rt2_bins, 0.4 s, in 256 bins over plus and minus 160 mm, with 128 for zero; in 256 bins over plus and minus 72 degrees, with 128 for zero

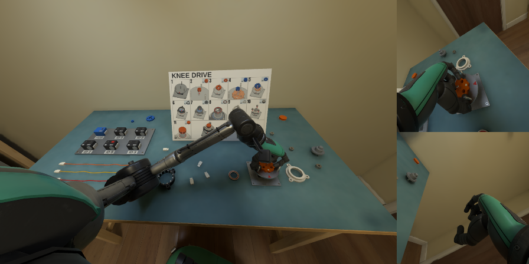R 454 -438 132, 61 -34 -71, 79 23 57, 22, tips 17 21 107, 17 73 108, 6 44 75, -10 40 66, -22 39 59. L 446 -73 41, -8 -7 -99, -46 89 -3, 25, tips 16 -20 107, 17 -74 108, 6 -45 63, -10 -43 56, -22 -42 51. Base. Head 22 36. Camera 136 33 450, 67 30 -68, 37 -93 -5

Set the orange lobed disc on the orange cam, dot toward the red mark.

0 128 128 128 128 128 128 196 128 128 128 128 128 128 128 128 128 128 128 128 128 128 128 128 128 128 128 128 128 196 127 137 130 127 120 131 128 128 128 128 128 128 128 128 128 128 128 128 128 128
